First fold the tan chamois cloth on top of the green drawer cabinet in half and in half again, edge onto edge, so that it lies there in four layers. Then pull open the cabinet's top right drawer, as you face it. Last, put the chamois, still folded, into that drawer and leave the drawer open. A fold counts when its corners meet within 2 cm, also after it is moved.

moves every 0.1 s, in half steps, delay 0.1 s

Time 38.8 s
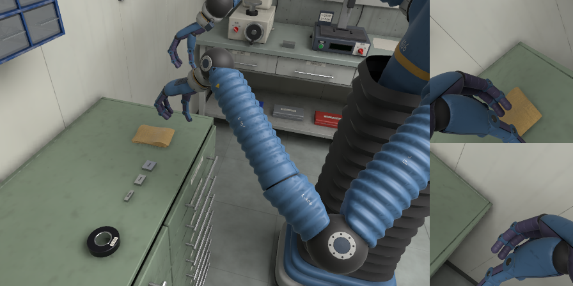C538 R480612507497599490403500526047t514510644i523572642m506572642r489573638e579515597 L479626447494598517596510474047t514489644i523428642m506428642r489428638e568630340

Le485456469
Le482440459
Le482434459
Le483434463
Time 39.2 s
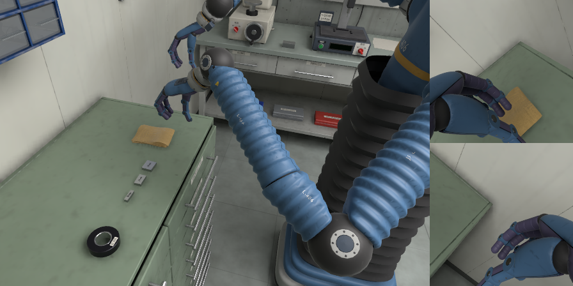C538 R480612507497599490403500526047t514510644i523572642m506572642r489573638e579515597 L479626448494598516596510474047t514489644i523428642m506428642r489428638e565622335

Le482436468
Le483438472
Le484440475
Le485440477
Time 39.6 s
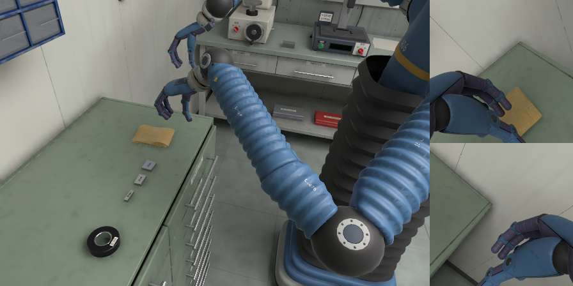C538 R480612507497599490403500526047t514510644i523572642m506572642r489573638e579515597 L479627448494598516596510474047t514489644i523428642m506428642r489428638e562608327

Le486442481
Le490460488
hold
hold
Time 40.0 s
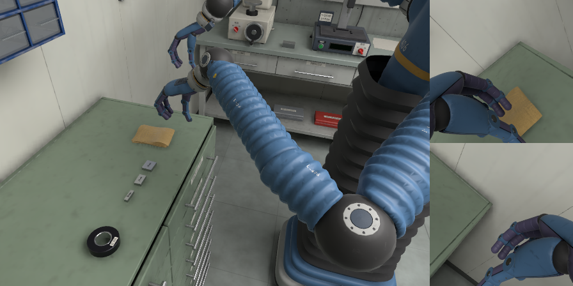C538 R480612507497599490403500526047t514510644i523572642m506572642r489573638e579515597 L479626447494598517596510474047t514489644i523428642m506428642r489428638e559595323

L502496501
hold
hold
L522506483501498512500t500498500i500504500m500504500r500504500
L541518463502498522500t500496500i500505500m500505500r500505500
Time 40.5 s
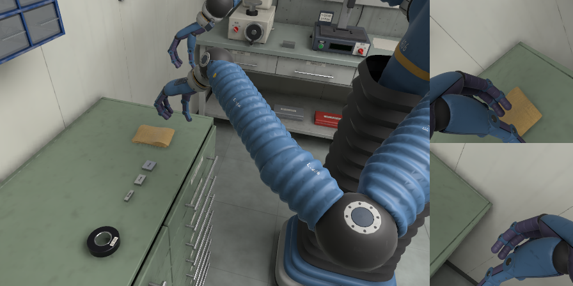C538 R480612507497599490403500526047t514510644i523572642m506572642r489573638e579515597 L478626447494598517596510474047t514489644i523428642m506428642r489428638e559595323

L559528445505498532500t500496500i500505500
L567532438505496538500t500499500i500501500m500501500
R502496501 L571536437505496538500t500493501i499504499m500503499
L569538438505496538500t500499500i500501500m500501500
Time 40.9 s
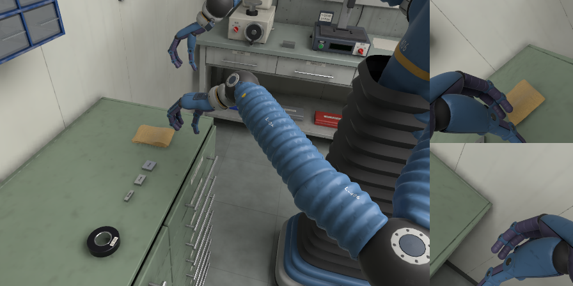C538 R480612507497599490403500526047t514510644i523572642m506572642r489573638e579515597 L489633435470593519591534477038t515486644i523433642m506433642r489432638e580595305

L569540438504496541500t500497500i500502500m500501500e588478437
L569540438504496541500t500502499i500498500m500499500
L569540438503496539500m500499500
L567540438505496538500t500501500
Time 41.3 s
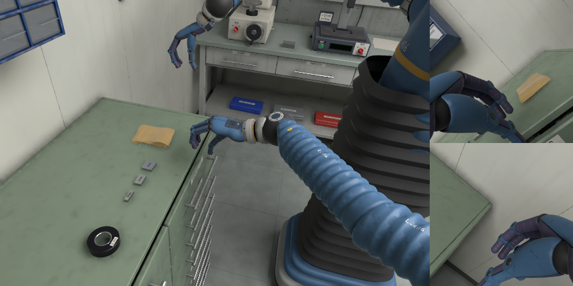C538 R480612507497599490403500526047t514510644i523572642m506572642r489573638e579516597 L502641422444580521578560481034t515483644i523434642m506434642r489433638e597589292

L565544437506498540500
L553552441506498540500
L523570458503496532500
L489584478503496524500e508570521
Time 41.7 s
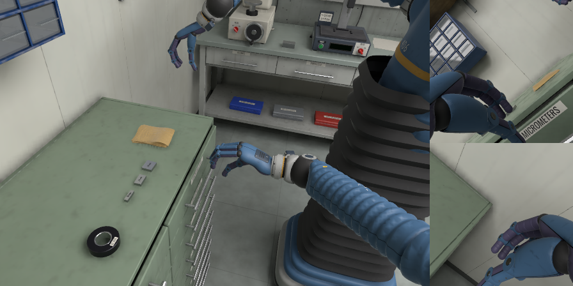C538 R480612507497599490403500526047t514510644i523572642m506572642r489573638e579516597 L513650410424561522559579485036t515484644i523433642m506433642r489433638e607589289

L467572495502498514500
L460550506
L462534511
L464526511
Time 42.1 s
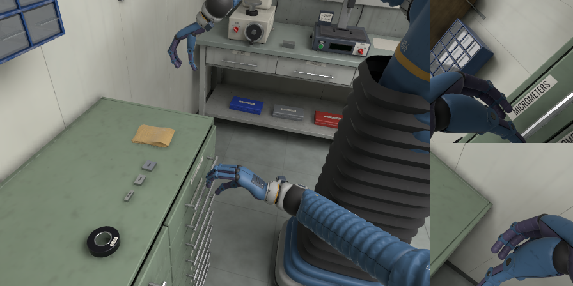C538 R480612507497599490403500526047t514510644i523572642m506572642r489573638e579516597 L507663408419554522552584487036t515484644i523433642m506433642r489433638e607599292

L465520510
R503498497 L467516510t500499500i500501500m500501500r500502500
R502502479501500502500 L481510508t500495500i500504500m500505500r500505500
R499508454 Lr500505500
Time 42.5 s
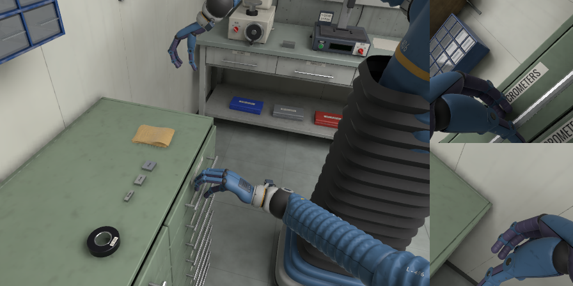C538 R480612506497599490403500526047t514510644i523572642m506572642r489573638e578516596 L498669411419554522552584487035t515483644i523434642m506434642r489434638e605608297

R498512430499498504500e463508446 Lt500495500i500504500m500505500r500505500
R497516413499498504500 Lt500501500i500504500m500505500r500505500
R498518407499498504500 Li500504500m500505500r500505500
R497520405497498505500 Li500504500m500505500r500506500
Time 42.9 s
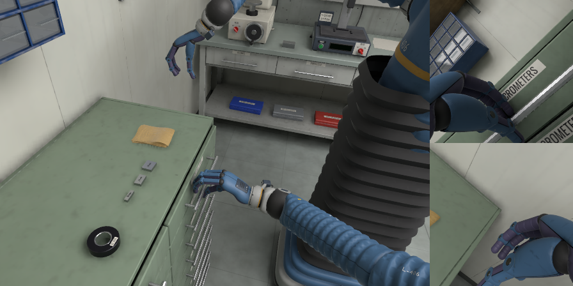C538 R479616491495599490403497525047t514510644i523572642m506572642r489573638e570518584 L498669411419554522552584487026t515481644i523439642m506441642r489441638e605608297

R497520405498498507500 Li500504500m500505500r500506500
R497518405500496506500 Li500504500m500505500r500506500
R497518405500496506500 Li500504500m500505500r500506500
R497518405498498507500e465524416 L501496502i500504500m500505500r500506500
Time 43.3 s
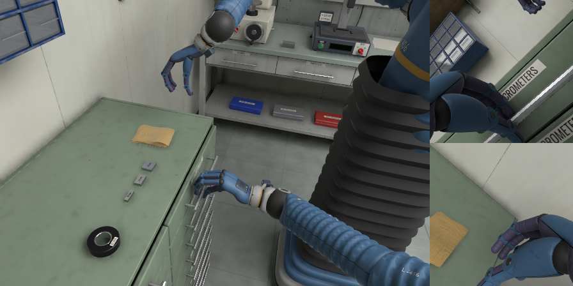C538 R477621470491599489403494523047t514510644i523572642m506572642r489573638e562523569 L498669411419554522552584487021t514482644i523444642m506448642r489448638e605608297

R498518407497498505500 Li500504500m500505500r500501499
R497518411497498505500 Li500504500m500505500
R497514428499498504500 Li500505500m500501500
R501508446499498504500 Li500505500
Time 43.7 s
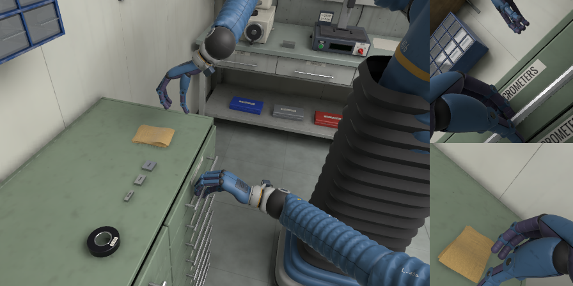C538 R476625453489599488403491522047t514510644i523572642m506572642r489573638e558526557 L498669411419554522552584487016t515482644i523449642m506452643r489449638e605608297

R502502472 Li500505500
Lt501486500i499505497m500505497r501502499
R502496501 Lt502472499i497510493m500509495r501503499
Lt503461497i496515491m499512494r501505498
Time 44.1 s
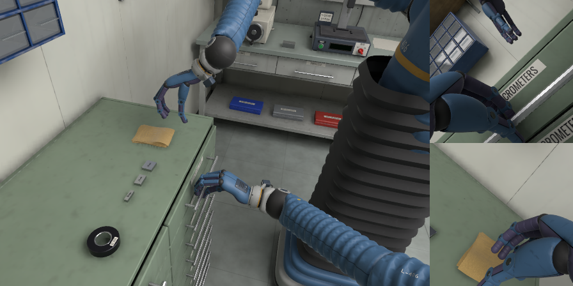C538 R475626445487598488403490521047t514510644i523572642m506572642r489573638e556528551 L498669411419554522552584487011t515479644i523453642m506453642r489449637e605608297

Li496516491
Lt503464496i496518491m499513494r500506497
Li495519490m500513493r500507497
R505494503
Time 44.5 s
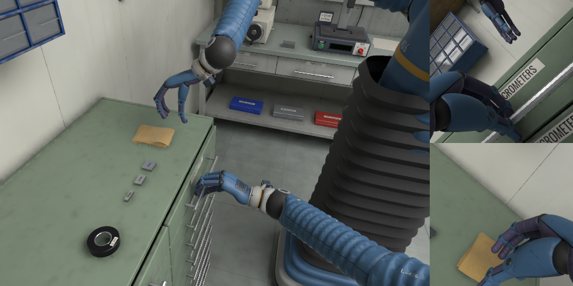C538 R475626445487598487403490521047t514510644i523572642m506572642r489573638e556528551 L498670411419554522552584486006t515474646i525453641m505454643r490449638e605608297

Li491517491
L504492501
hold
hold
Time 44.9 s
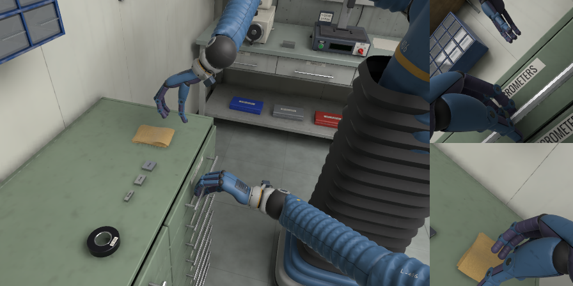C538 R476626445487598487403490521047t514510644i523572642m506572642r489573638e556528551 L498670411419554522552584487005t515475646i528455642m506456642r490450637e605608297

L528492496i490517490m499510494
L553492489
L578492481t503465495i490519489m499511493r501507497
L596492478e523454470
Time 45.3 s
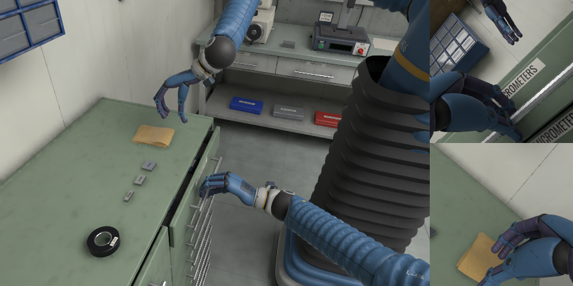C538 R475626445487598487403490521047t514510644i523572642m506572642r489573638e556528551 L505670409419554522552584487005t515474646i526454642m507455643r490449638e607605294

R504494501 L600492477
L597492476
L593492477
L593490477
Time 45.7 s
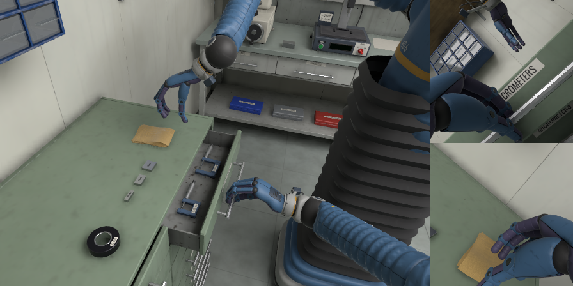C538 R476626445487598487403490521047t514510644i523572642m506572642r489573638e556528551 L525670403419554522552584486005t514474646i522454642m507455643r490449638e612596289

L595492476t505466494
L595492476
L595490476
L595490476
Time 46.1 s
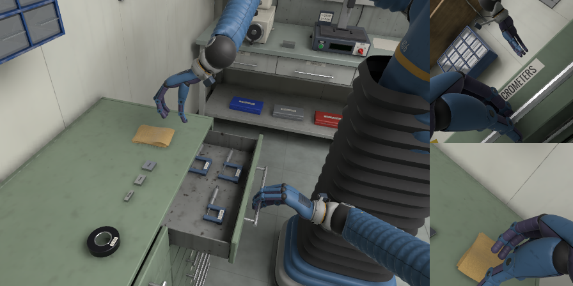C538 R475626445487598487403490521047t514510644i523572642m506572642r489573638e556528551 L544670398419554522552584486006t514475645i522454642m507455643r490449638e616589286

L595492476t505465496i496518490m498510494
L593492477
L593492477
L589490478
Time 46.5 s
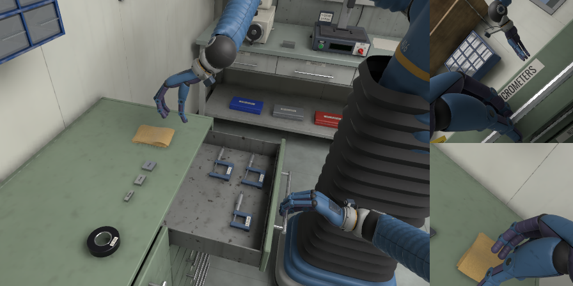C538 R475626445487598487403490521047t514510644i523572642m506572642r489573638e556528551 L560670394419554522552584486006t514475645i521453642m505455643r490449638e619585284

L577490479
L560492484
L535492492
hold
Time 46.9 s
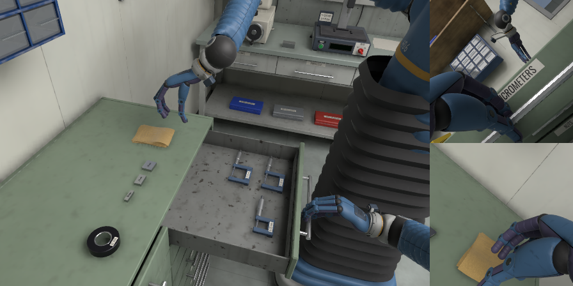C538 R476626445487598487403490521047t514510644i523572642m506572642r489573638e556528551 L575670390419554522552584486006t514475645i521454642m505456643r490449638e621581282

hold
hold
R493504504497500490500 Lt503482500i499509496m500505497r500504498
R483512507496500478500 Lt500499500i500500501m500501500r500501500
R476518509494500473500 Lt500501500i500499500m500499500r500499500
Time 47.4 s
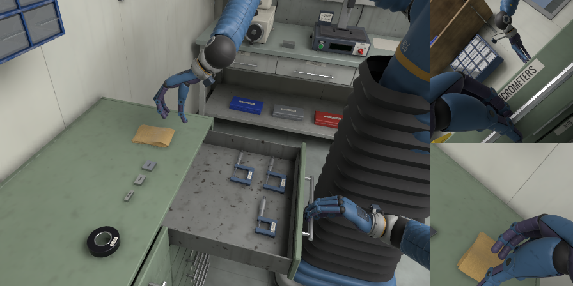C538 R474627445492599486402495521047t514510644i523572642m506572642r489573638e556531551 L575670390419554522552584486007t514476646i521454642m505455643r490449638e621581282

R473518508493500469500
R471522508492502467500 L504496501t500498500i500499499m500499499r500498500
R469520509493502469500e490572480 Lt500498500i500499499m500499499r500498500
R471524508493500469500e489592478 Lt500502500i499495500m500495499r500495500e498500501
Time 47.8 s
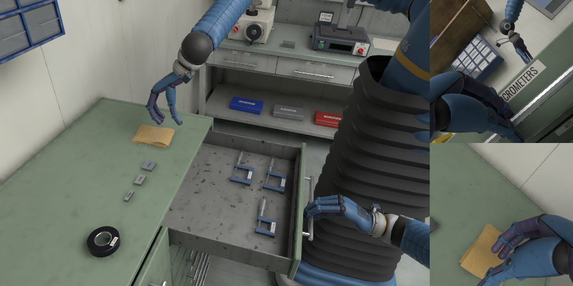C538 R469632446515597482404519521047t514510644i523572642m506572642r489573638e554541549 L575669390419554522552584487013t514480645i521451642m505453644r490448638e621581282

R476528509493500471500e492598473 Lt501507500i500486500m500490498r500490499
R485530506494500481500e495586474 Lt501512499i501482500m500486498r500490499
R495532504497500490500e498576480 Lt501511499i502486500m500484499r500489500
R501528502e499562484 Lt500505499m501488501r500492500
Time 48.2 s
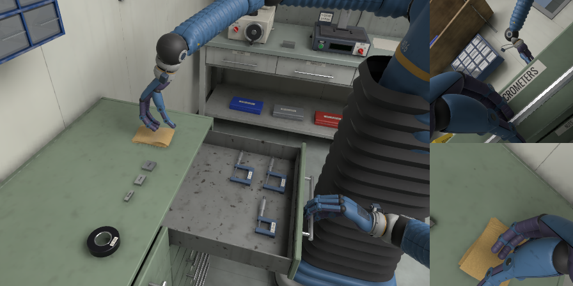C538 R466638448531592478409536520047t514510644i523572642m506572642r489573638e553555546 L575669390419554522552584487031t515487645i521438642m505443641r490439637e621581282

R502522501e500546487 L504494501t500500499
R501510502 L518484497t500498500
R502502501501502502500 L535474490t500498500
R504496499501514502500e501518489 L543460475t500498500
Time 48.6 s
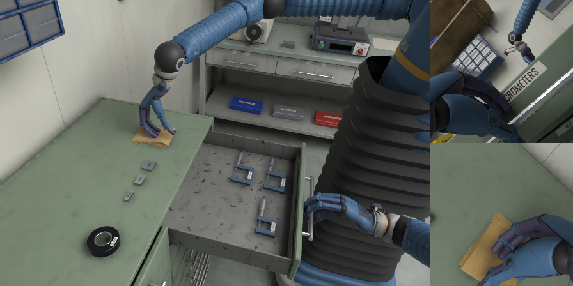C538 R465643448533592478409537520047t514510644i523572642m506572642r490573638e553564546 L576668390419554522552584487044t515490644i522431642m506431642r490431637e621580282

R506496498500526500500e503534491 L543450460t500497500
R506496498500534500500e505548488 L534444444t500497500
R505498496500538500500e504542484 L522444433
R505498494500540500500 L514450440
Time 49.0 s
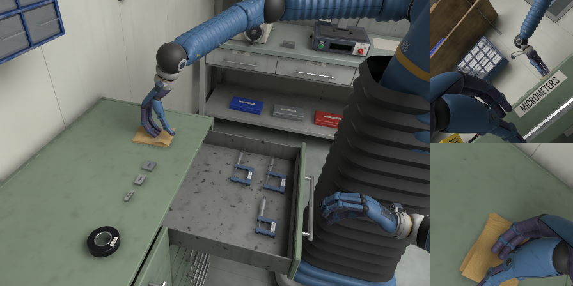C538 R465643447528592473414537535047t514510644i523572642m506572642r490573638e554569546 L585659381419554522552584487040t515487644i522431642m506431642r490431637e617566281

R505498494500540500500 L510464455
R507496494500538500500 L506480477
R507496496500538500500 L504490493
R507496496500540500500r500500499
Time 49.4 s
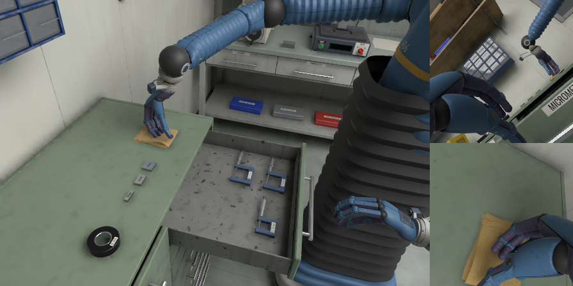C538 R465643445518592465429537560046t514510644i523572642m506572642r490573638e554571544 L586651371419554522552584487039t515486644i522431642m506431642r490431637e612551281

R507496496500540500500m499501501
R507496494500538500500r500499500 L501498504
R507496494500538500500
R507496494500540500500
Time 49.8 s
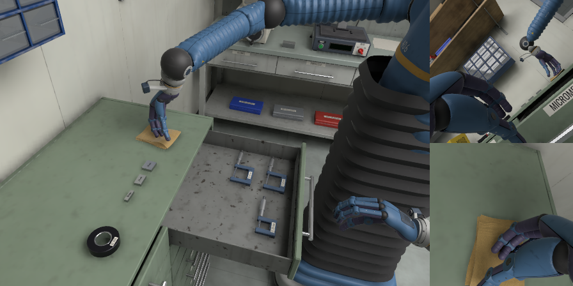C538 R466643443507592461449537578047t514511644i523572642m505572642r490573637e554571540 L586651371419554522552584487039t515486644i522431642m506431642r490431637e612552281

R507498494500540500500 L502496501
R506498492500540500500m501501501
R508496491500538500500
R508496491500538500500
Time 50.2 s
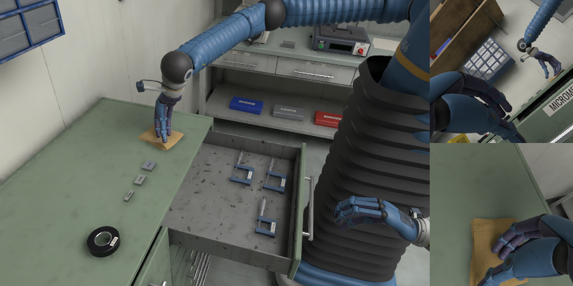C538 R466643442497592461471537588046t514511644i523572642m506572642r490572637e553572537 L586651371419554522552584487039t515486644i522431642m506431642r490431637e612551281

R507498494500540500500
R506498492500540500500r500501500
R506498492500538500500m500500499
R506498492500538500500
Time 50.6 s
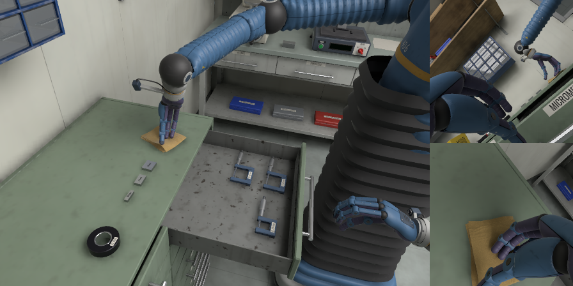C538 R466643440485592464501537593047t514511644i523572642m506572643r490573638e553574530 L586651371419554522552584487039t515486644i522431642m506431642r490431637e612551281

R506496492500540500500
R507496496500540500500
R508496500500540500500
R509496502500538500500
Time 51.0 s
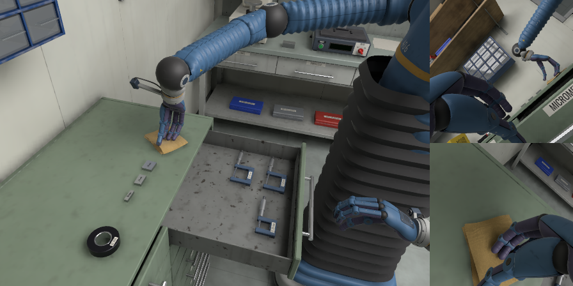C538 R466643439475592470528537589046t514511644i523572642m506572642r490573637e553575525 L586651371419554522552584487039t515486644i522431642m506431642r490431637e612551281

R509496503500538500500
R507498504500540500500
R507498502500540500500
R509496502500538500500e500488471
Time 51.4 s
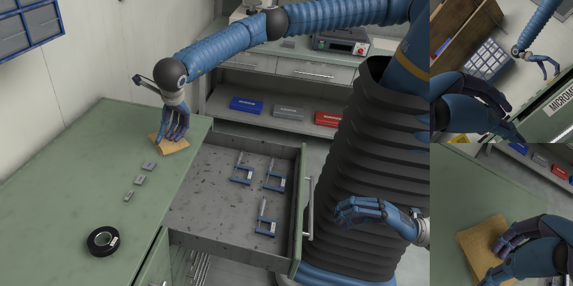C538 R467643440468592478552536577047t514511644i523572642m506572642r490573637e554577522 L586651371419554522552584487039t515486644i522431642m506431642r490431637e612551281

R509496502501538502500e498480473
R507496502501540502500
R507498502500540500500
R507496504500540500500
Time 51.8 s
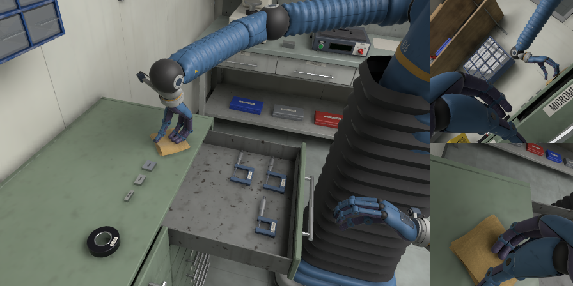C538 R468643440462592489572537559047t514511644i523572642m506572642r490573637e554575519 L586651371419554522552584487039t515486644i522431642m506431642r490431637e612552281

R507496502498538501500e500498473
R508496500498538501500e501490475
R507496502500540500500e502494470
R507496502500540500500
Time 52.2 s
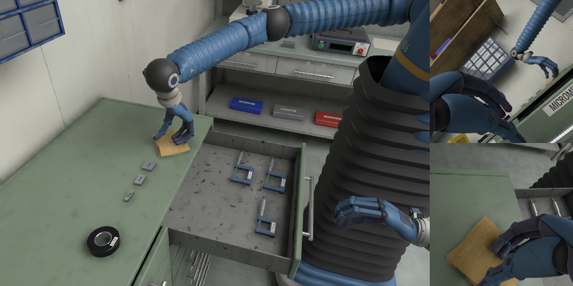C538 R469643441461592500586537536047t514511644i523572642m506572642r490573637e554574516 L586651371419554522552584487039t515486644i522431642m506431642r490431637e612551281

R507498502500538500500
R505496503500538500500
R507496502500540500500
R509498503500540500500
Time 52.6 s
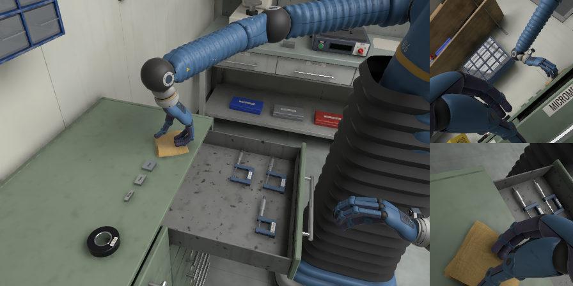C538 R470643442463592511593536510047t514511644i523572642m506572642r490573637e554576514 L586651371419554522552584487039t515486644i522431642m506431642r490431637e612552281

R513498502500540500500e500492485
R518496503501538502500r499500501e496488495
R523494501499538502500
R525496501498536501500
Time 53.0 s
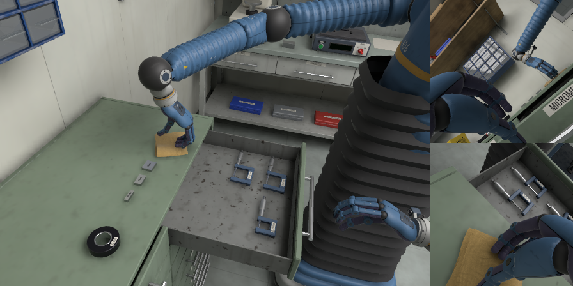C538 R472643442466592521592537486046t514511644i523572642m506572642r489573638e554574516 L586651371419554522552584487039t515486644i522431642m506431642r490431637e612552281

R521494502499532498500
R515476502500518500500
R513456500i500498500m500499500r501498499
R529452492499496496500t500502500i500499500m499500500r501496499e496466501
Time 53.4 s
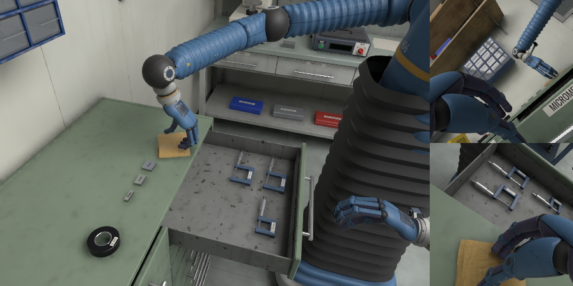C538 R476640443471592527587537467047t514511644i523572642m506572642r489573638e553574521 L586651371419554522552584487039t515486644i522431642m506431642r490431637e612551281

R552464485498492492500t501511501i499494499m500497500r501495499e496470507
R565478479498492492500t500502500i500498500r500498500e498486509
R569492480498490492500t500502499i500496500m500496500r500497500e503508510
R561496482498492492500t500500499i500500501m500500501r500498500
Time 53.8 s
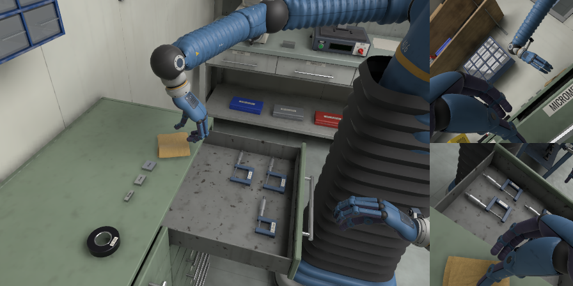C538 R485635439473593525589534470037t515517645i523568642m506570642r490568637e553570525 L586651371419554522552584487039t515486644i522431642m506431642r490431637e612552281

R552498485498494494500t500512501i499495499m500498500
R531498491499496496500t500501500i500499500m500499500
R513496496t500498500m500497500
hold
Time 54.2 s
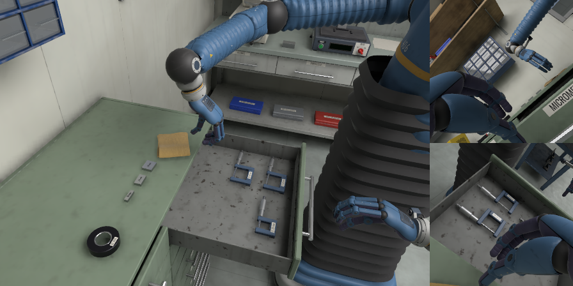C538 R495635436476594523592530474030t515521645i523565642m506567642r490566637e553572527 L586651371419554522552584487039t515486644i522431642m506431642r490431637e612551281

hold
hold
R497496503499486498500
R493496504501472496500t500499500r500501500
